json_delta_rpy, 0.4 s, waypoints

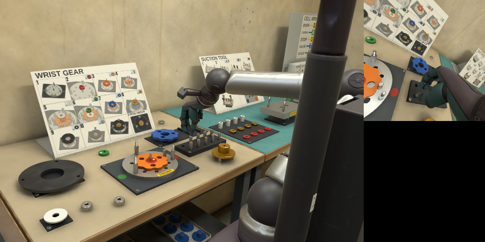R 455 -106 946, 7 -1 -100, 96 -28 7, 16, tips 15 32 124, 24 62 125, 6 62 125, -10 40 66, -22 39 59. Base. Camera -242 604 1338, 68 -65 -34, -68 -73 5

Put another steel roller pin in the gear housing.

{"arm": {"position": {"x": 1.0, "y": -16.4, "z": -51.0}, "rotation": {"roll": -0.2, "pitch": 0.4, "yaw": 0.0}, "thumb": {"thumb_x": 0.1, "thumb_y": 0.1, "thumb_z": 0.0}, "index": {"index_x": 0.0, "index_y": 0.1, "index_z": 0.0}, "middle": {"middle_x": 0.0, "middle_y": 0.2, "middle_z": 0.1}, "ring": {"ring_x": 0.0, "ring_y": -0.1, "ring_z": 0.0}, "little": {"little_x": 0.2, "little_y": 0.0, "little_z": -0.6}}, "base": {"forward": -0.1, "left": 0.0, "turn_left": 0.0}}
